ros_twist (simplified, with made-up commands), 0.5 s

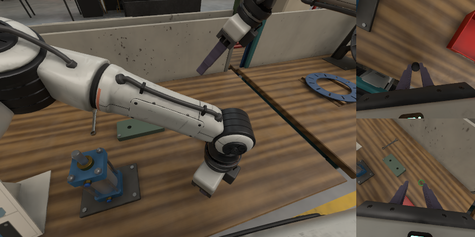R 566 -195 261, 35 36 -86, 71 -71 0, 50. L 270 -129 49, -1 1 -100, 64 -77 -1, 27. Base. Camera 147 -17 500, 66 -14 -74, -20 -98 0

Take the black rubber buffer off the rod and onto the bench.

right_twist: {linear: {x: 0.000, y: 0.000, z: 0.000}, angular: {x: -0.01, y: 0.01, z: -0.01}}
right_gripper: {position: 0.050}
left_twist: {linear: {x: -0.004, y: -0.016, z: -0.050}, angular: {x: 0.00, y: 0.00, z: 0.03}}
left_gripper: {position: 0.015}
cmd_vel: {linear: {x: 0.000, y: 0.000}, angular: {z: 0.000}}
